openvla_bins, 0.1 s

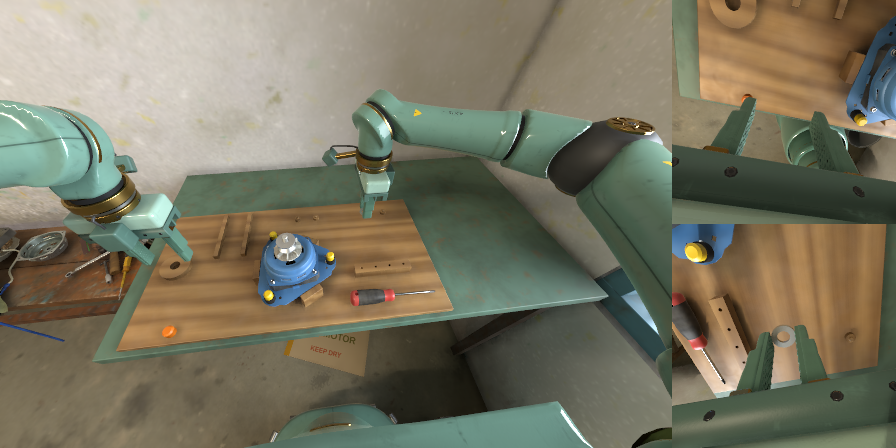R 71 -37 536, -1 66 75, -11 -74 66, 23. L -298 54 392, 0 65 76, 99 -9 8, 56. Base. Camera 523, 0 -66 -75

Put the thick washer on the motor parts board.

142 128 140 128 128 128 0 143 124 131 128 128 128 129 128 128 128
